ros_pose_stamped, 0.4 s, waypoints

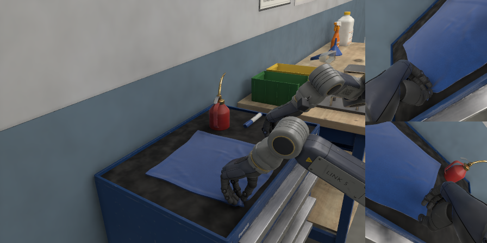R 338 -356 50, 0 0 -100, 74 -67 0, 19, tips 15 30 124, 21 64 125, 4 64 125, -13 65 122, -27 67 109. L 512 -166 17, 0 0 -100, -68 74 0, 0, tips 16 -39 124, 21 -54 125, 4 -53 124, -12 -48 122, -28 -50 109. Camera 707 439 515, -9 -91 -41, -99 13 -6
right_pose: {position: {x: 0.3382, y: -0.3559, z: 0.0504}, orientation: {x: 0.914, y: 0.405, z: -0.001, w: 0.000}}
right_gripper: {position: 0.0194}
right_thumb: {thumb_x: 0.0152, thumb_y: 0.0296, thumb_z: 0.1241}
right_index: {index_x: 0.0211, index_y: 0.0640, index_z: 0.1252}
right_middle: {middle_x: 0.0038, middle_y: 0.0642, middle_z: 0.1249}
right_ring: {ring_x: -0.0127, ring_y: 0.0652, ring_z: 0.1220}
right_little: {little_x: -0.0275, little_y: 0.0671, little_z: 0.1093}
left_pose: {position: {x: 0.5125, y: -0.1657, z: 0.0165}, orientation: {x: 0.363, y: -0.932, z: 0.002, w: 0.001}}
left_gripper: {position: 0.0000}
left_thumb: {thumb_x: 0.0156, thumb_y: -0.0392, thumb_z: 0.1238}
left_index: {index_x: 0.0210, index_y: -0.0537, index_z: 0.1254}
left_middle: {middle_x: 0.0037, middle_y: -0.0532, middle_z: 0.1243}
left_ring: {ring_x: -0.0125, ring_y: -0.0481, ring_z: 0.1218}
left_little: {little_x: -0.0277, little_y: -0.0501, little_z: 0.1095}

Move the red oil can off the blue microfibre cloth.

right_pose: {position: {x: 0.3407, y: -0.3601, z: 0.0186}, orientation: {x: 0.914, y: 0.405, z: -0.002, w: 0.000}}
right_gripper: {position: 0.0206}
right_thumb: {thumb_x: 0.0145, thumb_y: 0.0289, thumb_z: 0.1242}
right_index: {index_x: 0.0213, index_y: 0.0645, index_z: 0.1253}
right_middle: {middle_x: 0.0046, middle_y: 0.0643, middle_z: 0.1256}
right_ring: {ring_x: -0.0127, ring_y: 0.0651, ring_z: 0.1220}
right_little: {little_x: -0.0274, little_y: 0.0667, little_z: 0.1093}
left_pose: {position: {x: 0.5122, y: -0.1653, z: 0.0146}, orientation: {x: 0.363, y: -0.932, z: 0.000, w: 0.002}}
left_gripper: {position: 0.0002}
left_thumb: {thumb_x: 0.0161, thumb_y: -0.0472, thumb_z: 0.1212}
left_index: {index_x: 0.0205, index_y: -0.0485, index_z: 0.1233}
left_middle: {middle_x: 0.0038, middle_y: -0.0519, middle_z: 0.1238}
left_little: {little_x: -0.0276, little_y: -0.0501, little_z: 0.1095}
